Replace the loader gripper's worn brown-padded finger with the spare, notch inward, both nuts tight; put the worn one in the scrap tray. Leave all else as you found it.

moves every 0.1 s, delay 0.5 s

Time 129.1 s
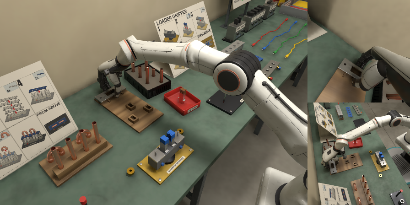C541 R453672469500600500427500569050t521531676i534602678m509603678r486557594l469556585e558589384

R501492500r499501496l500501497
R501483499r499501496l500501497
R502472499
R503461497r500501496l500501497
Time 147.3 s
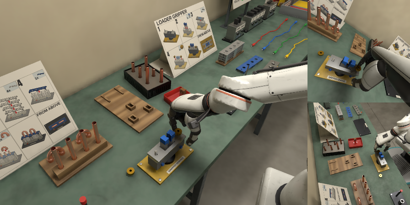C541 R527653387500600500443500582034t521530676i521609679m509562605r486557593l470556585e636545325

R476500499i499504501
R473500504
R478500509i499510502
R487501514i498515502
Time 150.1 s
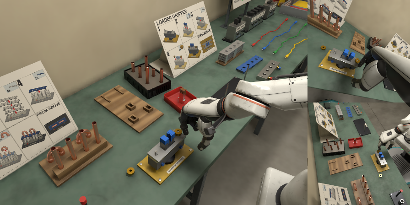C541 R536653381499600500443499582032t521530676i521604678m509562605r486557594l470556585e647549321

R503500513i498512502
R516500510i499509501
R526500503
R530501497i499495500
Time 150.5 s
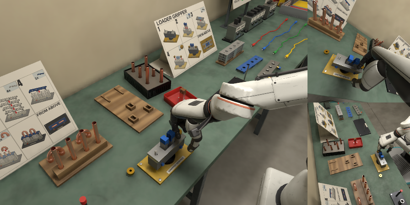C541 R526653380501600500443501582026t521530676i523593676m509562606r486557594l470556585e638546326

R526501492i499486500
R516500488i501477499
R499500488i504478499
R486501492
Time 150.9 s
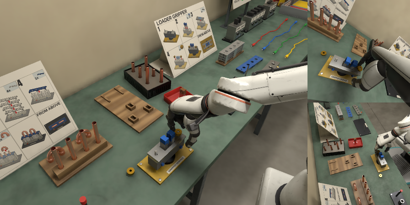C541 R527653384500600500442500581037t521530676i522616679m509562606r486557594l470556585e636545325

R477501499i500499500
R474500505i500503500
R479500510i499510501
R488500513i498515502
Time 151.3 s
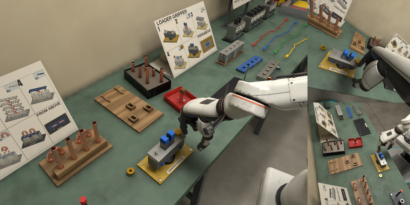C541 R535653381499600500443499582032t521530676i520605678m509562605r486557594l470556585e646549321

R504500513i498514502
R515499512i498510501
R509499514
R498500517i499497500
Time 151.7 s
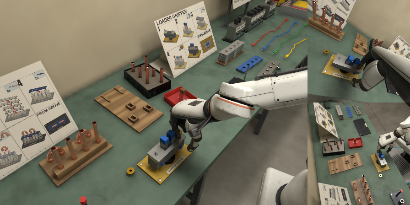C541 R526654381501600500443501582025t521530677i523591676m509562605r486557594l470556585e638546326

R494500512i500495500
R497499504i501494500
Ri501495499
Ri500496499
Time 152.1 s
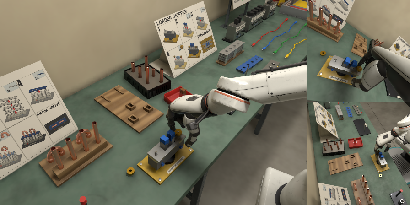C541 R526653385500600500442500581035t521530676i522611679m509562606r486557594l470556585e636545325

hold
R496500497i500499500
R494501493
R503501490
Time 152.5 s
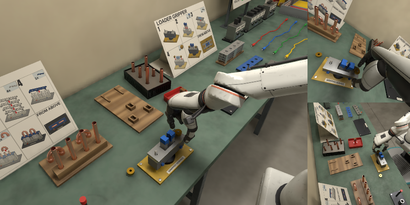C541 R525654390500600500442501582033t521530676i521606679m509562606r486557594l470556585e632545326

R516500490
R526500492
R530501493
R526502490i500484499
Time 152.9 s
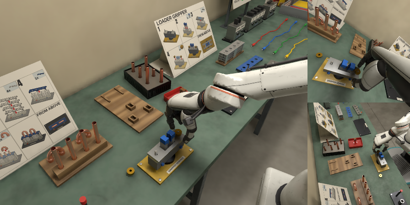C541 R524654389500600500442500582032t521530676i521604678m509562606r486557594l470556585e632544326

R516502485i502478499
R497500485i503483499
R482500490i500497500
R474500496i500503500
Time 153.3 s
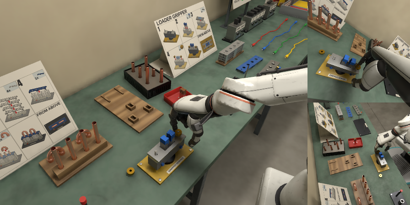C541 R528653385500600501442499582038t521530676i521617679m509562606r486557594l470556585e638546324

R471500502i499505500
R473500515i499507501
R480501525
R502500516i500501500
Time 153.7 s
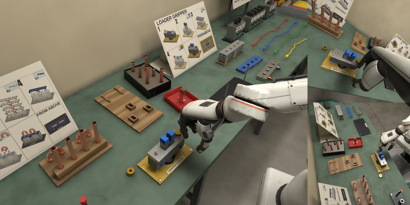C541 R533654379500600501443499582029t521530676i522597678m509562605r486557594l470556585e646549322

R523499501
R533498495
R533500495
R527501491i499483499
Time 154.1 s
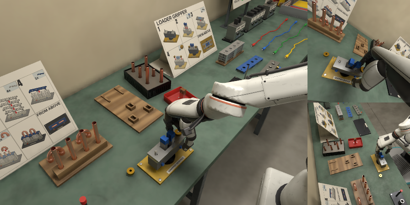C541 R522654383501600500442501582031t521530676i521603678m509562606r486557594l470556585e634545327

R516501486i502475499
R498500485i504478498
R485500488i501496499
R475500494i500504501
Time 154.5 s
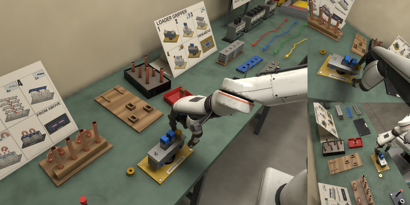C541 R530654385500600500442500581040t521530676i521621679m509562606r486557594l470556585e638546324

R471501502
R474501515i499504501
R482499524
R501497517
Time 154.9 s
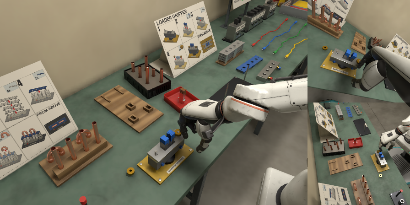C541 R533654379500600500443499582028t521530676i522597677m509562605r486557594l470556585e646549322

R521497504
R532498495
R533500493
R527502490i500483498
